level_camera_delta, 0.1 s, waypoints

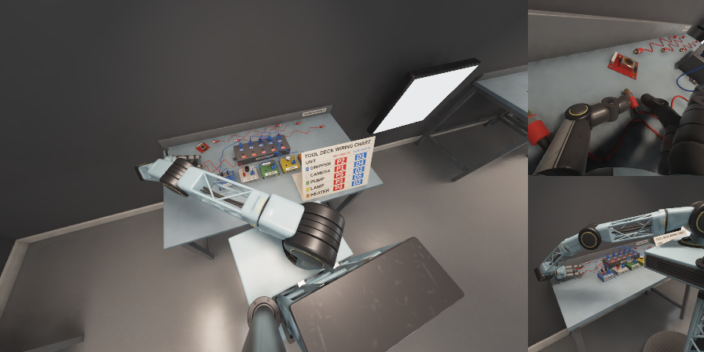R -504 934 731, 52 46 72, 85 -27 -45, 20, tips 0 11 161, 30 125 156, 0 54 178, -30 127 155. Camera 1793, 0 85 53, 100 0 0

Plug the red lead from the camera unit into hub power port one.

R501501500500500500501t500500500i500501499m500500500r500500501
